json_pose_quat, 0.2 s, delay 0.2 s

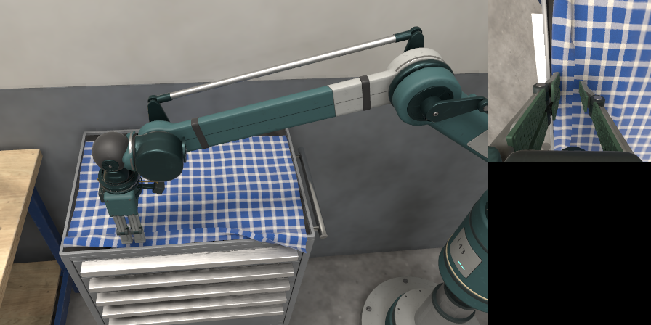R 1150 -32 36, 1 -1 -100, 0 -100 1, 39. Camera 963 621 1014, -10 -66 -74, -99 11 4
{"arm": {"position": [1.150, -0.032, 0.036], "rotation": [0.007, 1.000, -0.001, 0.003], "gripper": 0.039}}

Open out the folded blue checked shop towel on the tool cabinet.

{"arm": {"position": [1.150, -0.032, 0.026], "rotation": [0.005, 1.000, 0.001, -0.001]}}
